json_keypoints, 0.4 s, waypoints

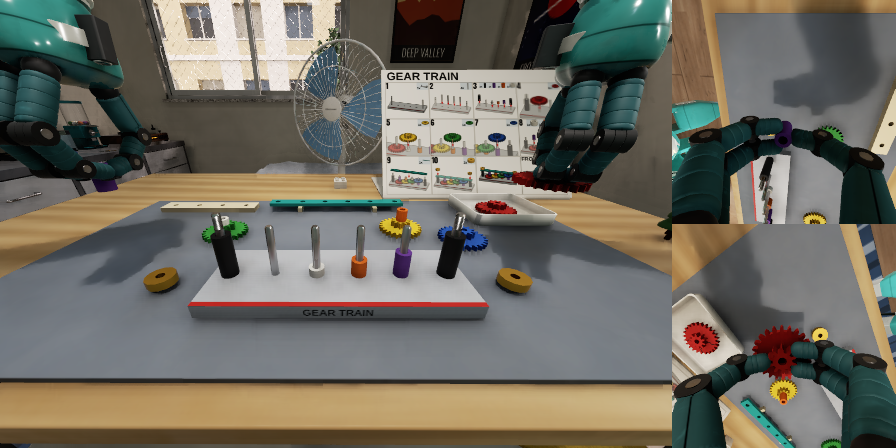R 430 -230 109, 0 0 -100, -89 46 0, 19, tips 0 -22 130, 12 15 131, -12 14 131. L 416 237 111, -12 0 -99, 99 -1 -12, 6, tips 0 14 129, 12 -9 130, -12 -8 130. Base. Head 0 26. Camera 191 0 170, 90 0 -44, 0 -100 0
{"right": {"points": [430.4, -230.0, 228.9, 447.6, -238.8, 108.9, 413.0, -220.9, 108.9], "thumb": [0.0, -21.8, 129.5], "index": [11.5, 14.6, 130.5], "middle": [-11.5, 14.0, 130.9]}, "left": {"points": [430.5, 236.9, 229.9, 428.8, 237.1, 109.2, 403.0, 237.2, 112.4], "thumb": [0.0, 14.3, 129.4], "index": [11.5, -9.4, 130.3], "middle": [-11.5, -8.1, 130.0]}, "base": [0.0, 0.0, 0.000], "head": [0.001, 0.451]}

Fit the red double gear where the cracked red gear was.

{"right": {"points": [402.2, -85.5, 226.9, 414.1, -88.2, 106.9, 390.5, -83.0, 106.9], "thumb": [0.0, -18.7, 128.1], "index": [11.5, 12.5, 129.4], "middle": [-11.5, 11.2, 129.5]}, "left": {"points": [430.5, 237.0, 230.0, 425.9, 237.1, 109.6, 406.0, 237.3, 112.1], "thumb": [0.0, 11.5, 128.2], "index": [11.5, -6.7, 128.8], "middle": [-11.5, -6.8, 129.5]}, "head": [0.003, 0.450]}
